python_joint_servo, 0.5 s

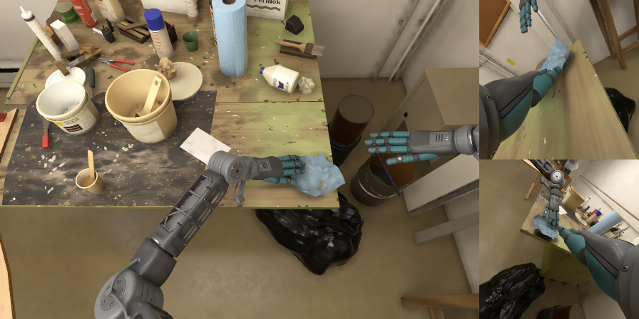R joints 95 59 -106 103 114 -40 -44, 540 -179 898, 11 6 -99, 29 95 9, 30, tips 55 104 75, 27 144 97, 5 154 102, -18 145 98. L joints 35 47 -47 96 83 -54 -49, 539 167 775, 14 -9 -99, -27 95 -13, 29, tips 56 -104 74, 28 -143 97, 5 -153 102, -18 -145 97. Torso joints 356. Base. Camera 193 232 1587, 46 4 -89, 1 -100 -4
right.servo_j([1.658, 1.029, -1.854, 1.797, 1.997, -0.705, -0.774])
right.gripper.move(0.030)
right.move_thumb(0.055, 0.104, 0.075)
right.move_index(0.027, 0.144, 0.097)
right.move_middle(0.005, 0.154, 0.102)
right.move_ring(-0.018, 0.145, 0.098)
left.servo_j([0.611, 0.820, -0.820, 1.682, 1.449, -0.940, -0.863])
left.gripper.move(0.029)
left.move_thumb(0.056, -0.104, 0.074)
left.move_index(0.028, -0.143, 0.097)
left.move_middle(0.005, -0.153, 0.102)
left.move_ring(-0.018, -0.145, 0.097)
torso.move(0.356)
base.move(0.000, 0.000, 0.000)

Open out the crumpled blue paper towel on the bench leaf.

right.servo_j([1.658, 1.032, -1.854, 1.800, 1.998, -0.706, -0.774])
right.move_index(0.027, 0.144, 0.096)
left.servo_j([0.815, 0.572, -0.885, 1.301, 1.574, -1.224, -1.280])
left.gripper.move(0.014)
left.move_index(0.027, -0.141, 0.100)
left.move_middle(0.005, -0.146, 0.109)
